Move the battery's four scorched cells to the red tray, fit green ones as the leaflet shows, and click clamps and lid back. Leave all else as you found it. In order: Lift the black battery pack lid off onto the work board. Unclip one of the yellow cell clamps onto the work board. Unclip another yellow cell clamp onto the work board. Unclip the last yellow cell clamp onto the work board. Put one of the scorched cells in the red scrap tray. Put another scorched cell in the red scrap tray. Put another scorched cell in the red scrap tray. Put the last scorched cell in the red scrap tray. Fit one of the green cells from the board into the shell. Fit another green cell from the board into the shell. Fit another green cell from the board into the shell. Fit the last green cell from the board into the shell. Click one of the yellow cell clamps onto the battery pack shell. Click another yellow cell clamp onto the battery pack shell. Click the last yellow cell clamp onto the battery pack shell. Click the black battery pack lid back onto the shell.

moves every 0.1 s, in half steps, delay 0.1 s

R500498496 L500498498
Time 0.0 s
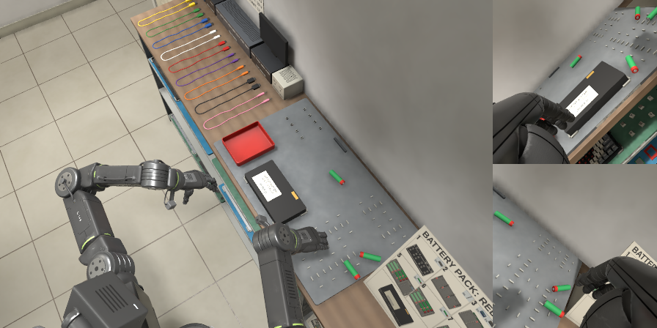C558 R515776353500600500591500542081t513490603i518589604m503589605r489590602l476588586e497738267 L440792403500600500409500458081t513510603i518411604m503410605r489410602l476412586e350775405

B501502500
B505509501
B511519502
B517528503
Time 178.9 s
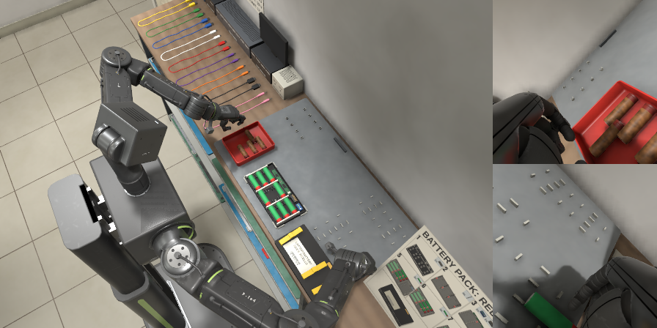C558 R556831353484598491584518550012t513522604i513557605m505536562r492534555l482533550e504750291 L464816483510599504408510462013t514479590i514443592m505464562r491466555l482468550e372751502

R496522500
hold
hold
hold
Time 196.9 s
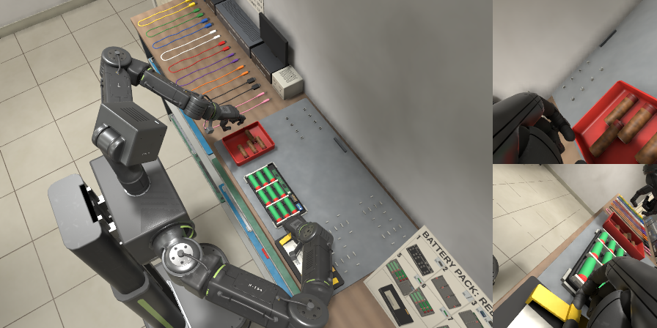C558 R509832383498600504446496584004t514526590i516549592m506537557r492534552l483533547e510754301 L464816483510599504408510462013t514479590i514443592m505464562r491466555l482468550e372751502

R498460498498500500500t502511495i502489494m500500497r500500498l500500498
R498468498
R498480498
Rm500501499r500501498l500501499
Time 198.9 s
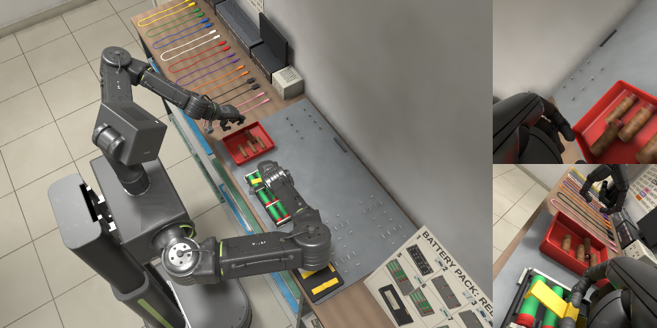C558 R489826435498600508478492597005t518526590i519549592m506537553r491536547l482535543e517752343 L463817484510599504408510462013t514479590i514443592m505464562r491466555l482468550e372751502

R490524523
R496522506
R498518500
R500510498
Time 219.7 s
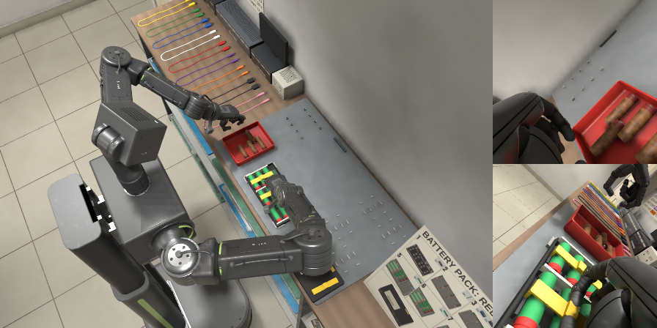C558 R496835425499599511461489592004t518527589i519549591m506538553r491536547l482535542e518750340 L463816483510599504408511462013t514479590i514443592m505464562r491466555l482468550e372750502

Rt502510498i499488493
hold
hold
Ri502491495
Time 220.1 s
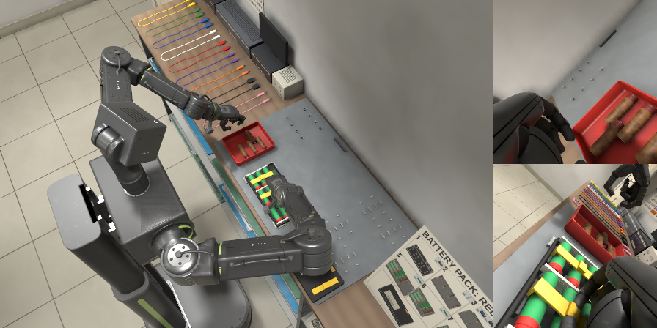C558 R496835424499599511461489592004t518527588i515549591m506538553r491536547l482535542e518750340 L463816483510599504408511462013t514479590i514443592m505464562r491466555l482468550e372750502

R498506498500500500500
hold
Rt501505499i501495498
R498504498t500499500i500499500
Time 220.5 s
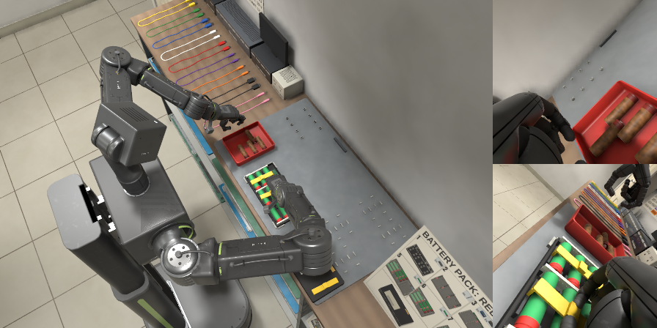C558 R496835424499599511461490592004t518527588i515549591m506538553r491536547l482535542e518750340 L463816484510599504408510462013t514479590i514443592m505464562r491466555l482468550e372750502

R498502498i500501500
Rt500498500
R500498498t500497501i499502500
R500492498
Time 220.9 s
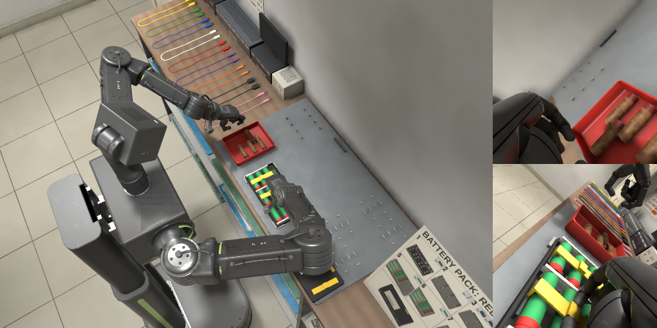C558 R496835425499599511461490592007t517526588i515551591m506538553r491536547l482535542e518750340 L463816484510599504408510462013t514479590i514443592m505464562r491466555l482468550e372750502

R498484498e501500488
R498478498e501504484
R498478498t499500501i500502500m500499504r500500502l500499503
R498484498t498501501m500500505r500499503l500499502
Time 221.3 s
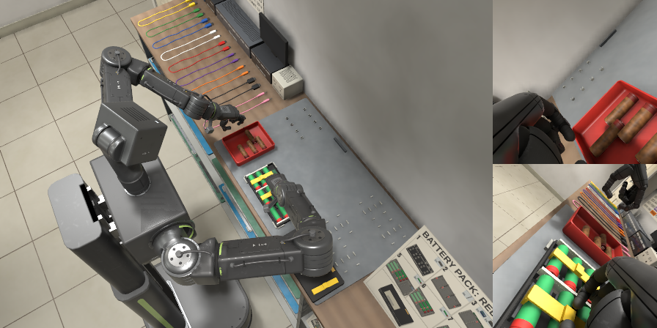C558 R496833425499599511461490592009t517523589i515552591m506538553r491536547l482535542e518750339 L463816484510599504408510462013t514479590i514443592m505464562r491466555l482468550e372751502

Ri500502500m500500505r500498506l501498505
Rm500500505l500499502
Rt499500500m500499504r500500503l501498503
Rm500499504r500500503l501499502
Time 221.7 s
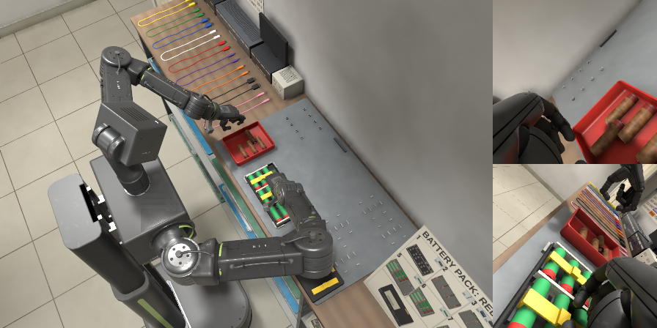C558 R496832425499599511461490592009t516524590i515554591m506538559r491534553l482533547e518750338 L463816484510599504408510462013t514479590i514443592m505464562r491466555l482468550e372750502

Rr500500502l501499502
R498500496496500500500t499504500i500496500r500500502l500500502
R494500494488500499500
R494500494484500499500i501495500
Rt500502500i500495500
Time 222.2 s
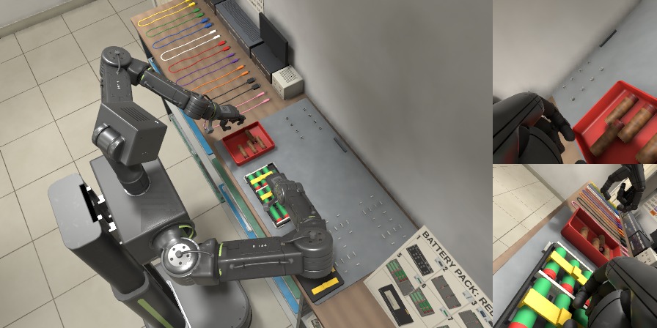C558 R496832424499600509461491592005t514527590i515552591m506537562r491534555l482532549e518750339 L463816484510599504408510462013t514479590i514443592m505464562r491466555l482468550e372750502

R496502496i500495500
R496504498t500502500i500495500
R498508498t500503500i500495500
R498510498t500503501i500495500
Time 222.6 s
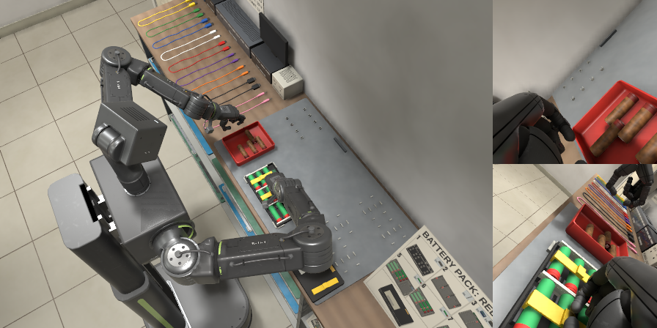C558 R495832424499600503461497592000t514529590i515547592m506537562r491534555l482532550e518748341 L463816484510599504408510462013t514479590i514443592m505464562r491466555l482468550e372750502

R500510496t500504501i500497500
R498510496t500504500
R500510496t500504500
Rt500504500
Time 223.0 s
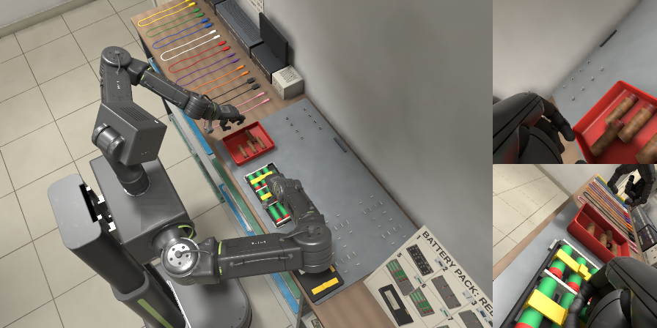C558 R495833424499600504461496592000t514532591i516543591m506537562r491534555l482532550e518749341 L463816484510599504408511462013t514479590i514443592m505464562r491466555l482468550e372750502

Rt500504500i500499500
Rt501502499i501498499
Rt501506496i501493496m500500498r500500498l501501499
Rt502510494i502489494m500500497l501500498
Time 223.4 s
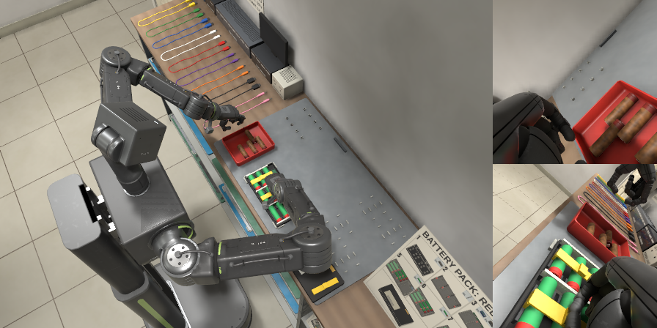C558 R495833424499600504461496592000t514534590i516543591m506537562r491534555l482532550e518749341 L463816484510599504408511462013t514479590i514443592m505464562r491466555l482468550e372750502

Ri501490494r500500497
R498496498t501508496i499492495r500500499
R498476498t501499500i499501499m500500501r500500501l500500501
R505456488t501490501i499514501m500500503
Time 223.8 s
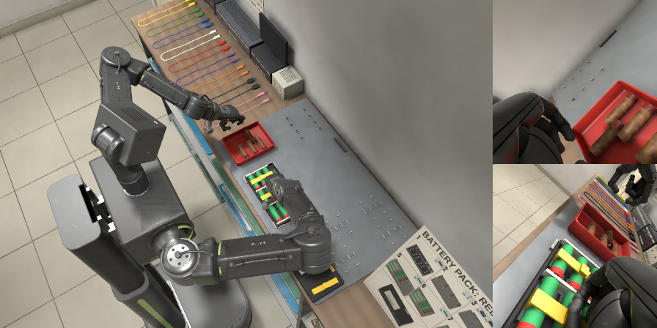C558 R495833424499600503461497592000t513534589i517541590m506537559r491534553l483532548e518749341 L463816483510599504408511462013t514479590i514443592m505464562r491466555l482468550e372750502

R514438467t500486501i498517501r500500502l500500502
R527440432i498515501
R542452396t500493501i498507501r500500501e493492378
R558470367500498500500e483508353
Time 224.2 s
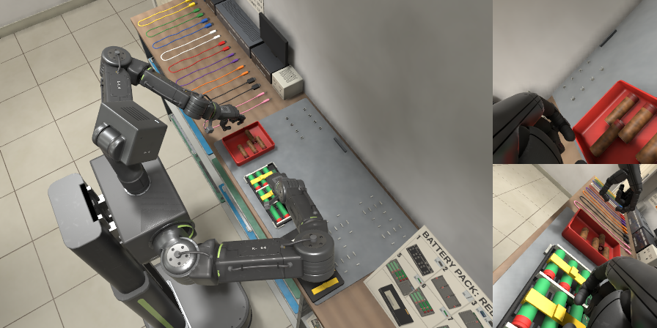C558 R498825418499600504461497592013t514522590i515558591m506537562r491534555l482532550e518746335 L463816484510599504408510462013t514479590i514443592m505464562r491466555l482468550e372750502

R567484350e470516340
R572492340500496502500e456526339
R572498336e444526346
R572498336e435524361
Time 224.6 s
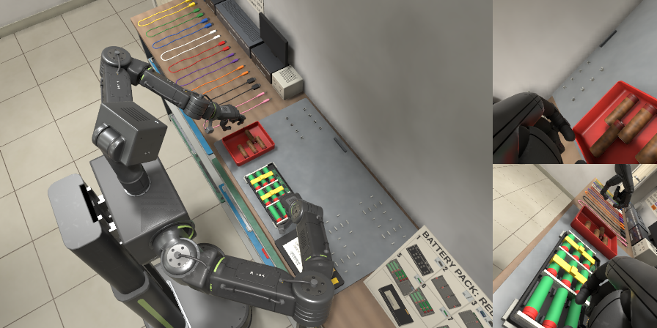C558 R508822396499600504461496592015t514520591i514559592m506537562r491534555l482532550e514747311 L464816484510599504408511462013t514479590i514443592m505464562r491466555l482468550e372750502

R572498336500498500500e430520377
R572496336e430514393
R572496336500496500500e433510411
R570498340
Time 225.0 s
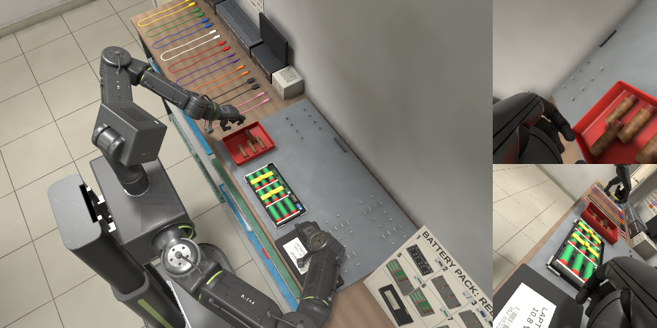C558 R519822371499600505460495591015t514520591i514559592m506537562r491534555l482532550e503750290 L464816483510599504408510462013t514479590i514443592m505464562r491466555l482468550e372750502

R567500348
R558504369
R546512394498498500500
R531516427
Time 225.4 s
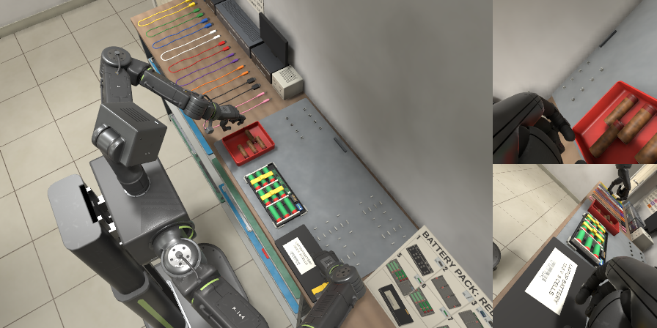C558 R529822349499600505458495591015t514520591i514559592m506537562r491534555l482532550e494751279 L464816483510599504408510462013t514479590i514443592m505464562r491466555l482468550e372750502

R517522459
R506522479
R502520494
R498514498
